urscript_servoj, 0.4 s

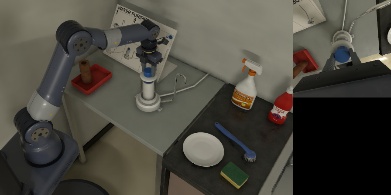R joints 29 43 59 0 78 169, 543 -264 214, 1 0 -100, -31 -95 0, 45. Torso joints 533. Camera -407 -650 1109, 64 27 -72, 39 -92 1
servoj([0.5011, 0.7449, 1.0327, 0.0027, 1.3548, 2.9573])
rq_move(151)
set_torso([0.533])

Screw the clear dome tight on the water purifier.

servoj([0.5019, 0.7377, 1.0433, 0.0015, 1.3474, 2.4464])
rq_move(128)
